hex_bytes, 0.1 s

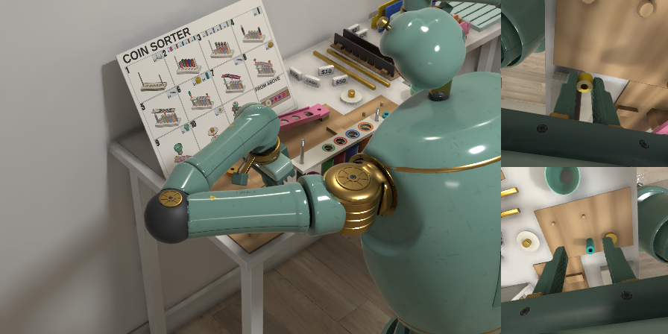R 367 1084 1654, 1 100 1, 64 0 -76, 45. L 47 1171 1314, 19 97 17, -64 0 77, 19. Base. Camera 1241, 0 64 76, 100 0 0

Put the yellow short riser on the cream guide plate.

8008008008008008009747C9800729800800800DA5800800800
